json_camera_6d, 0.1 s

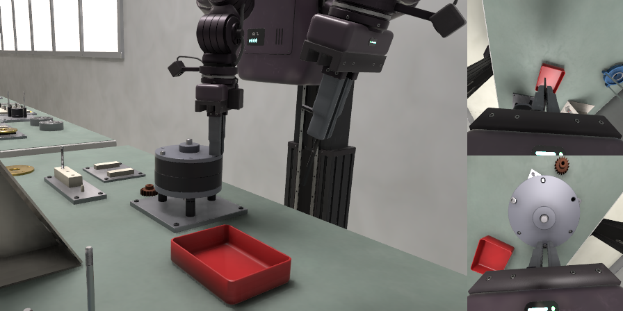R -32 -14 781, -4 97 22, 29 -21 93, 9. L 104 -34 487, -23 90 38, -66 14 -74, 5. Base. Camera 293, 4 -97 -22
{"right": {"position": [-0.032, -0.014, 0.781], "rotation": [-0.956, -0.098, 0.275, 0.290, -0.205, 0.935], "gripper": 0.009}, "left": {"position": [0.104, -0.034, 0.487], "rotation": [0.717, 0.420, -0.556, -0.658, 0.143, -0.740], "gripper": 0.005}, "base": [0.000, 0.000, 0.000]}

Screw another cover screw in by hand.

{"right": {"position": [-0.032, -0.014, 0.780], "rotation": [-0.879, -0.137, 0.456, 0.475, -0.183, 0.861], "gripper": 0.006}, "left": {"position": [0.104, -0.034, 0.487], "rotation": [0.717, 0.420, -0.556, -0.658, 0.143, -0.740], "gripper": 0.000}, "base": [0.000, 0.000, 0.000]}
